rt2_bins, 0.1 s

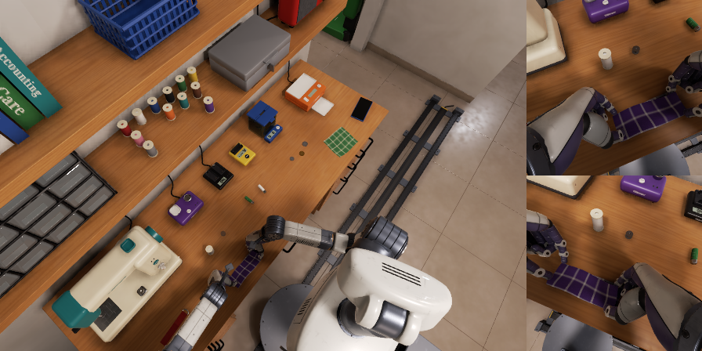R 372 -60 805, -39 38 -84, 91 0 -43, 18, tips 15 24 124, 15 70 125, 7 44 73, -10 40 65, -22 40 58. L 386 78 805, -39 -38 -84, -91 0 42, 18, tips 15 -24 124, 15 -70 125, 6 -44 74, -10 -41 65, -21 -39 59. Base. Camera 207 145 2098, 26 -35 -90, -78 -62 2

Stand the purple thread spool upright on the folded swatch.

0 128 128 128 128 128 128 206 128 128 128 128 128 128 128 128 128 128 128 128 128 128 128 128 128 128 128 128 128 207 128 128 128 128 128 128 128 128 128 128 128 128 128 128 128 128 128 128
